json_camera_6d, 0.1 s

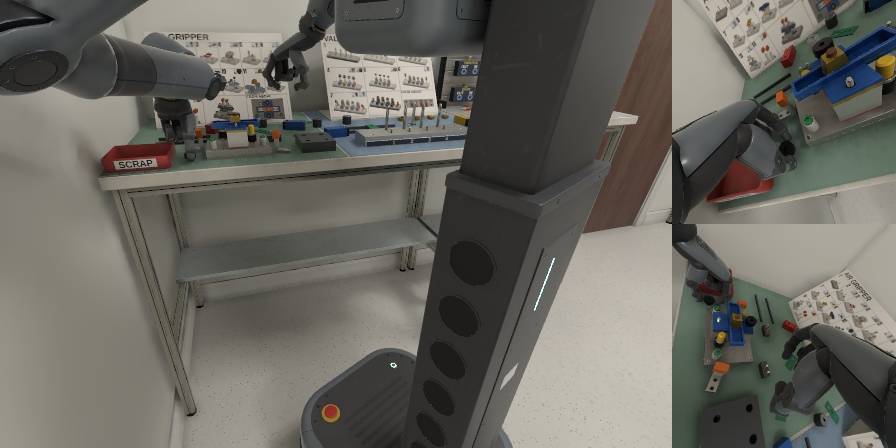R -121 -338 860, -2 88 48, -92 -21 34, 21, tips 17 21 108, 26 72 109, 6 44 75, -13 40 67. L -336 -164 779, 0 88 47, 49 41 -77, 12, tips 16 -27 124, 25 -67 125, 6 -45 63, -14 -43 56. Base. Camera 1104, 1 -88 -48
{"right": {"position": [-0.121, -0.338, 0.860], "rotation": [-0.399, 0.432, -0.809, -0.917, -0.207, 0.341], "gripper": 0.021, "thumb": [0.017, 0.021, 0.108], "index": [0.026, 0.072, 0.109], "middle": [0.006, 0.044, 0.075], "ring": [-0.013, 0.040, 0.067]}, "left": {"position": [-0.336, -0.164, 0.779], "rotation": [0.869, -0.234, 0.435, 0.494, 0.413, -0.765], "gripper": 0.012, "thumb": [0.016, -0.027, 0.124], "index": [0.025, -0.067, 0.125], "middle": [0.006, -0.045, 0.063], "ring": [-0.014, -0.043, 0.056]}, "base": [0.000, 0.000, 0.000]}

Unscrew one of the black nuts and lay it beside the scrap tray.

{"right": {"position": [-0.120, -0.338, 0.860], "rotation": [-0.399, 0.432, -0.809, -0.917, -0.207, 0.342], "gripper": 0.020, "thumb": [0.017, 0.021, 0.108], "index": [0.026, 0.072, 0.109], "middle": [0.006, 0.044, 0.075], "ring": [-0.013, 0.040, 0.067]}, "left": {"position": [-0.336, -0.165, 0.778], "rotation": [0.869, -0.233, 0.436, 0.494, 0.414, -0.765], "gripper": 0.021, "thumb": [0.017, -0.020, 0.124], "index": [0.026, -0.073, 0.125], "middle": [0.006, -0.044, 0.067], "ring": [-0.014, -0.042, 0.060]}, "base": [0.000, 0.000, 0.000]}
